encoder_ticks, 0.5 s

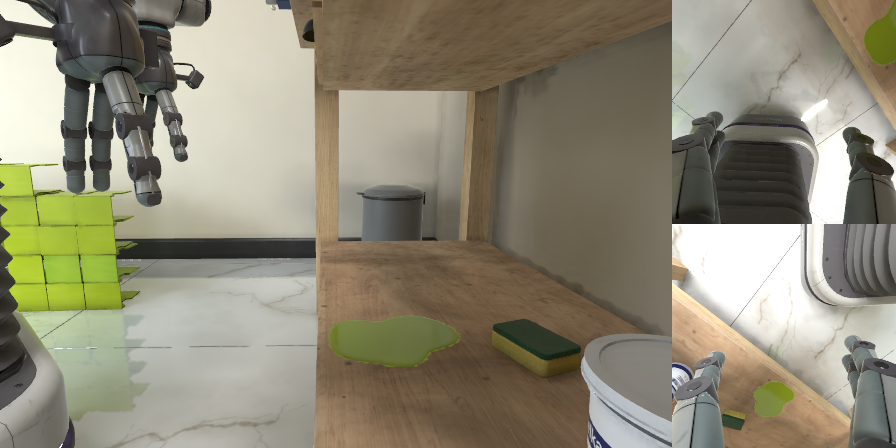R joints -2 80 -53 137 17 -58 -16, 261 -322 250, 0 0 -100, 0 100 0, 126, tips 0 -75 146, 12 74 147, -12 74 147. L joints 71 12 -91 89 -127 81 -9, 408 -73 275, 0 0 -100, 0 -100 0, 126, tips 0 75 145, 12 -74 147, -12 -74 147. Torso joints 104. Camera 139 -709 278, 72 67 -18, 69 -73 0
2024,2957,1439,3603,2245,1392,1869,126,0,-75,146,12,74,147,-12,74,147,2862,2179,1008,3059,600,2970,1944,126,0,75,145,12,-74,147,-12,-74,147,104

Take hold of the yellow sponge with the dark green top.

2001,2934,1447,3598,2184,1357,2000,122,0,-70,146,12,69,147,-12,69,147,2866,2239,1003,3110,603,2963,1939,126,0,75,145,12,-74,147,-12,-74,147,104
